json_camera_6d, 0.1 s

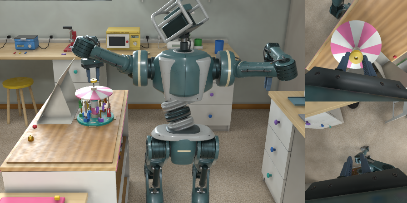R 611 -77 1935, -1 93 38, 1 38 -93, 24. L -325 -122 1994, -1 93 37, -86 18 -48, 39. Base. Camera 887, 0 -93 -38
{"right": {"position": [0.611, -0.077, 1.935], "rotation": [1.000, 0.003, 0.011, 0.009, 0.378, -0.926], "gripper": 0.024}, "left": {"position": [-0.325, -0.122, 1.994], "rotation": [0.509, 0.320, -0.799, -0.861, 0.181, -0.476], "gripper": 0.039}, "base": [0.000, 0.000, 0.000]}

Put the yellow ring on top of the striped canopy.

{"right": {"position": [0.611, -0.077, 1.935], "rotation": [1.000, 0.003, 0.011, 0.009, 0.378, -0.926], "gripper": 0.024}, "left": {"position": [-0.326, -0.112, 1.997], "rotation": [0.509, 0.319, -0.800, -0.861, 0.180, -0.476], "gripper": 0.028}, "base": [0.000, 0.000, 0.000]}
